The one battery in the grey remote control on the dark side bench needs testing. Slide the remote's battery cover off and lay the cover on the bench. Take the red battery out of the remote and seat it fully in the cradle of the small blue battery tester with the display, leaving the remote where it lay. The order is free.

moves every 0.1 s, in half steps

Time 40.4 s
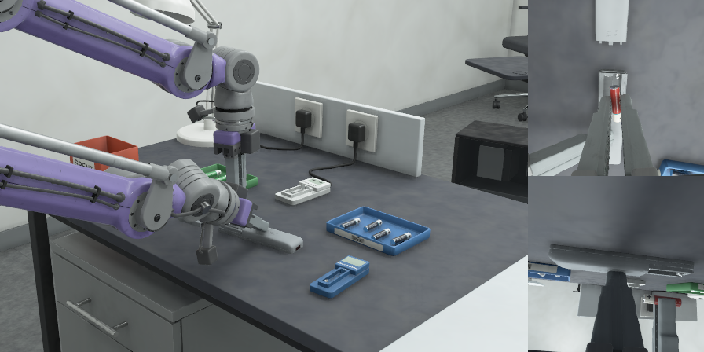C520 R499631544542555572414500550000e408558429 L488626554501600499546501589009e410526498

R500482493 L503502502500500500497
R498464485496500502500 L502500501500500500497
R493454470 L498500499500500500497
R490460441498508503500 L498502499500500500497
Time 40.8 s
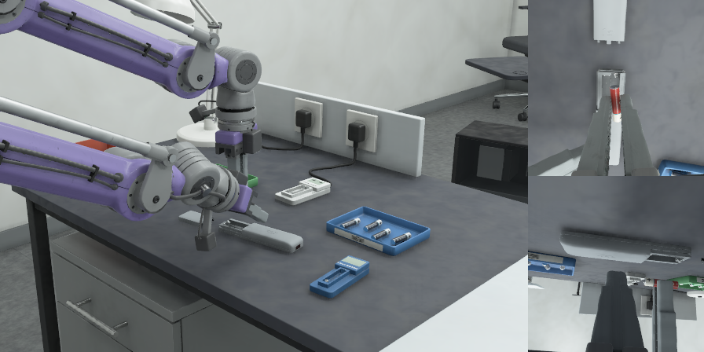C520 R498624540541557571413500550000e407548427 L488626554501600498546501589009e410526498

R487470416496518507500 L501502498500498500497
R484474395493524507500 L509498489501490498497
R484474380493524507500 L520494472502478497497
R483474375496526507500 L533488452502464494497
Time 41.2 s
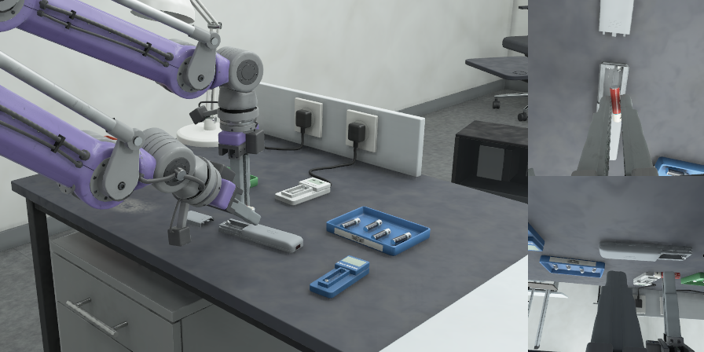C520 R495617519549562562422498563000e404526418 L490625551503600499539500592009e410525496

R484476376496526507500 L545484436501450491497
R485478379493526507500 L551482431502444489497
R486478377493526507500 L553484432502442489497
R483476375495526508500 L553486432502442489497
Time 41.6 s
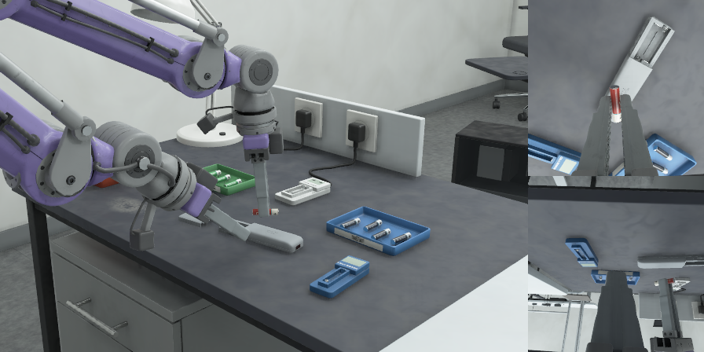C520 R492612495556566551434498575000e398510406 L500622539509600502505497600009e411520488

R479476373495526508500 L550490432502442489497
R477474376494524506500 L550496432502446489497
R479472377494524506500 L550502432501450491497
R480474378493526507500 L551508431501452491500
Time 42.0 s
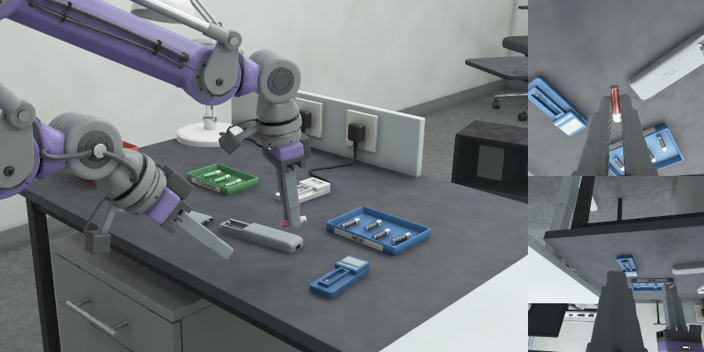C520 R487606468560570538449498586000e390498394 L511620524514599509463497593009e414520481

R483476375493526507500 L551514431501452491500
R483474378496526507500 L552516434501452491500
R483474385496524507500 L549514439501456491497
R488480411495518504500 L537510450502466494497
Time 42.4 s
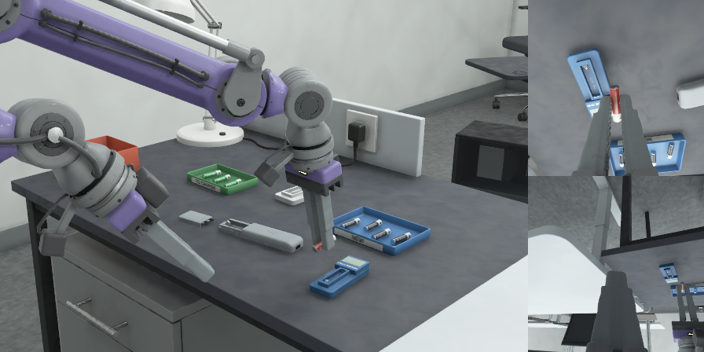C520 R483600438562575522469499595000e380490382 L524623508516597516430500571009e420526474

R494486442496512502500 L523508467500476496500
R499494471 L512506484499488497500
R500498493499502502500
hold
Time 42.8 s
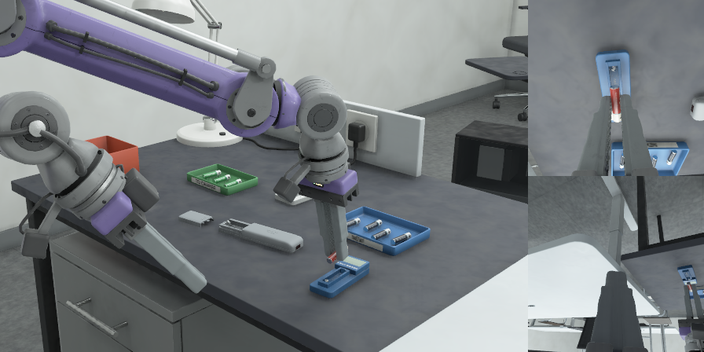C520 R482598430562577517474500597000e376488379 L527624503516597518422501563009e422529472

hold
R500502500
hold
L498498499
R500502500 L497496498
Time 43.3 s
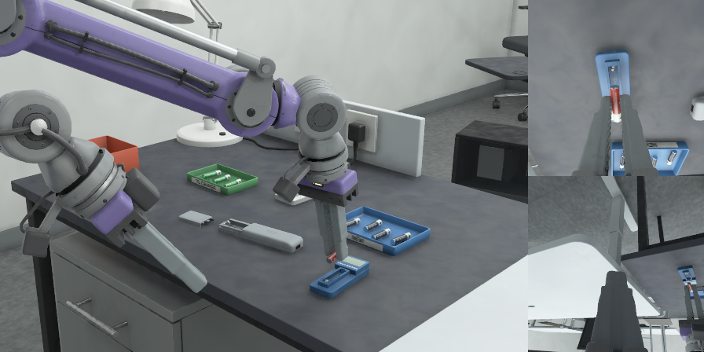C520 R482598430562577517474500597000e376488380 L527624503516597518422501563009e421528472

L497496498
hold
hold
L501508498
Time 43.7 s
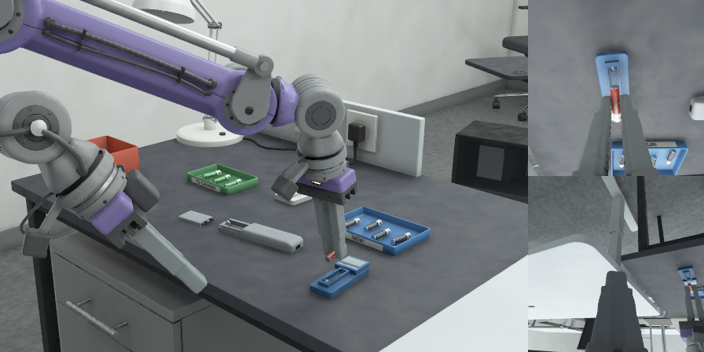C520 R482598430562577517474500597000e376488380 L527623503516597518422501563009e421528472

L501516498
L501524498502498501500
L501528498
L501524498
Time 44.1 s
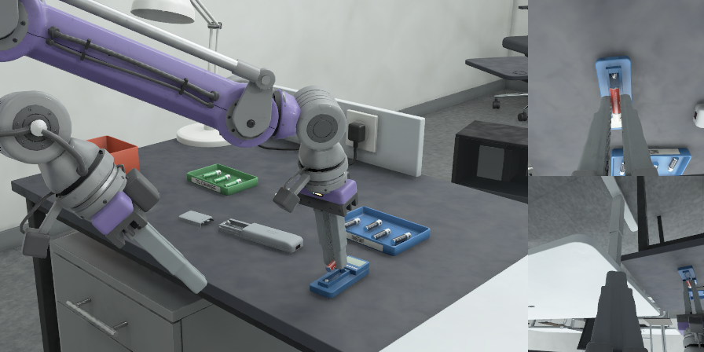C520 R482598430562577517474500597000e376488380 L527628502516597519422501563009e423530472

L500516500
L500510500
L500508500500500500514
L500504500500500500507
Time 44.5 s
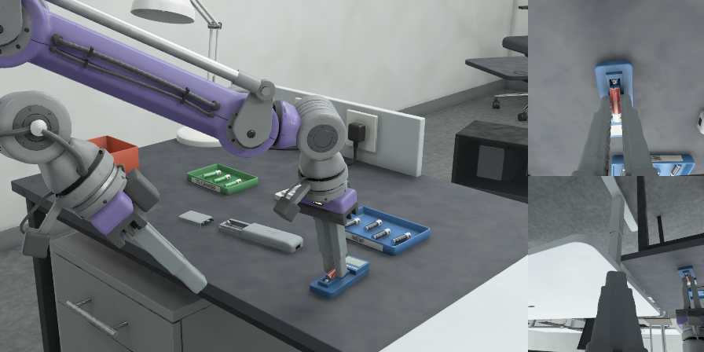C520 R482598430562577517474500597000e376488380 L527631502516597519422501563009e423532472

hold
L500500500
hold
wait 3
L500494500
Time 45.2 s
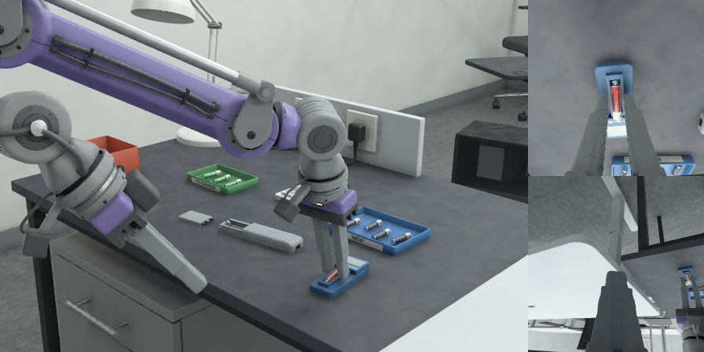C520 R482598430562577517474500597000e376488380 L527631502516597519422501563016e423532472

L500488500500502500540
L500486500502512501540
L500488500505524503540
L500490500509544508540
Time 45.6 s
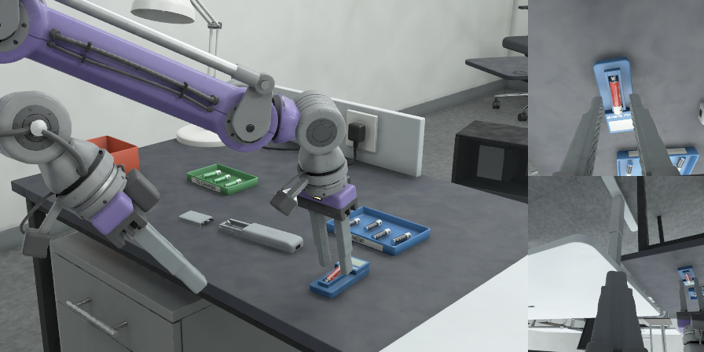C520 R482598430562577517474500597000e376488380 L527628502516597519428499569036e422530471

L498492499512562510540
L498494496514568511500
L498496496513568513500
L498500496513568513500
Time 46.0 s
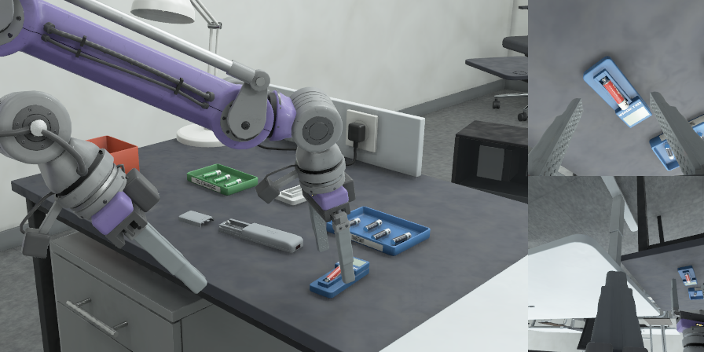C520 R482598430562577517474500597000e376488380 L527627502517596520470486594076e422528471

L497500498514570511500
L497500498514570511500
L497500498514568511500
L498502496514568511500
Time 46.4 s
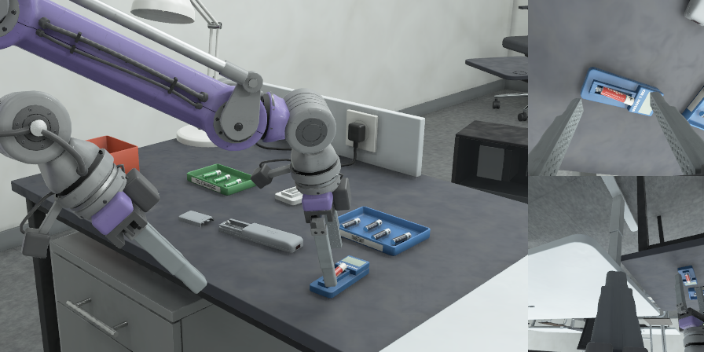C520 R482598430562577517474500597000e376488380 L526627501520596520523475594076e420526470

L498500496513566513500
L499500497511550509500
L499500497506532506500
L498500499502516504500
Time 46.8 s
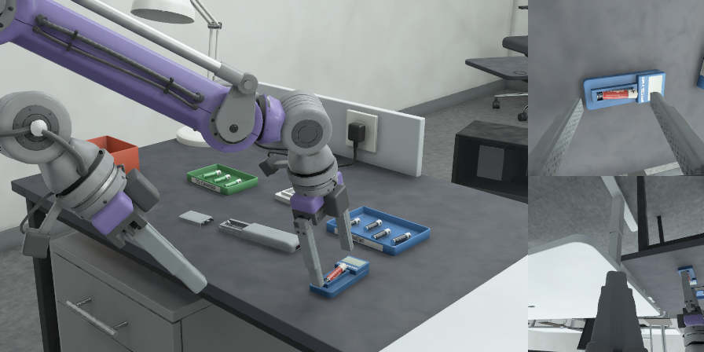C520 R482598430562577517474500597000e376488380 L525627500521596520558472576076e420525470

hold
hold
hold
L500508500500500500503
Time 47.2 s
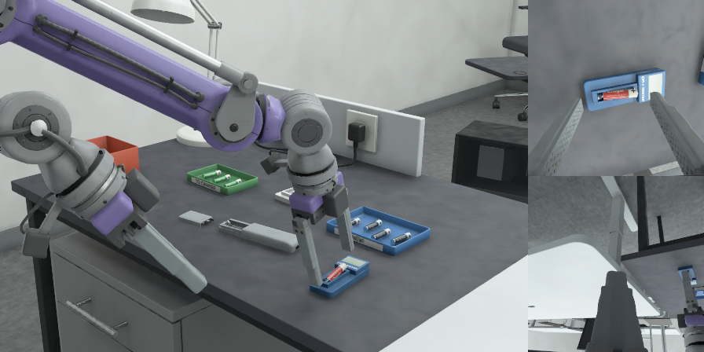C520 R482598430562577517474500597000e376488380 L525627500520596520560472575076e420525470

L500514500
L499518502
L497518501500500500496
L497512501
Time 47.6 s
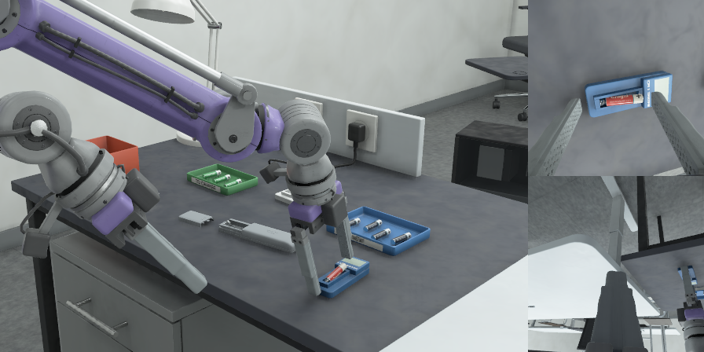C520 R482598430562577517474500597000e376488380 L525631501520596520560472575078e421527470

L498506499
L499502497500500500496
hold
L498500499500500500496
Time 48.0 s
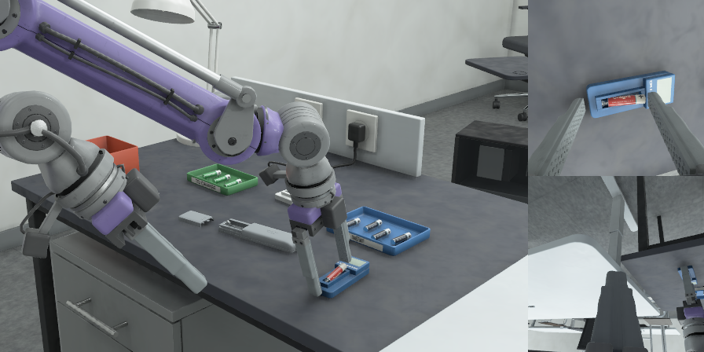C520 R482598430562577517474500597000e376488380 L525631500520596520560472575067e421527470

L498502499
L499504497500500500496
L499506497
L499506497500500500496
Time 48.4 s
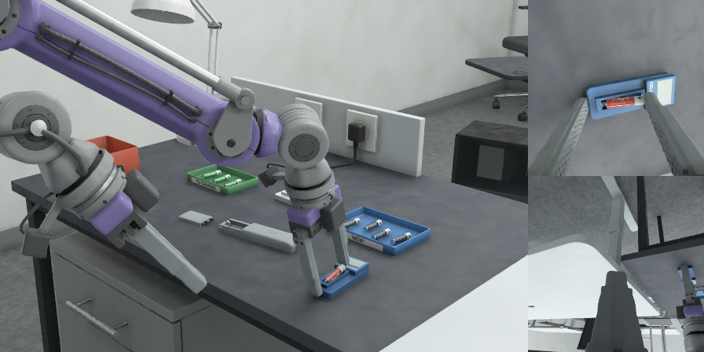C520 R482598430562577517474500597000e376488380 L524632500520596520560472575061e421527470

L499506497
L498506499500500500496
L498508499
L498508499
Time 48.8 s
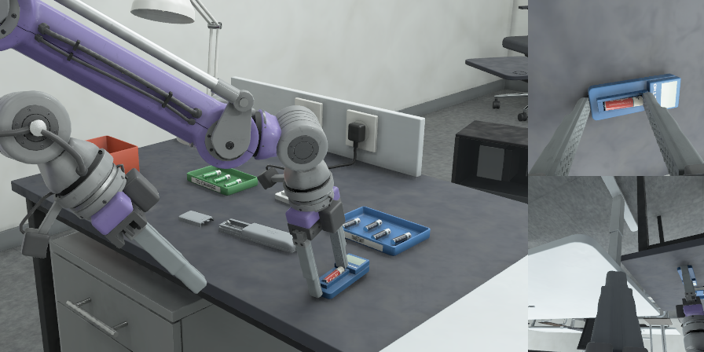C520 R482598430562577517474500597000e376488380 L524632499521596520560472575061e421527470

L498510499
L500510500500500500496
L500510500
L502510501
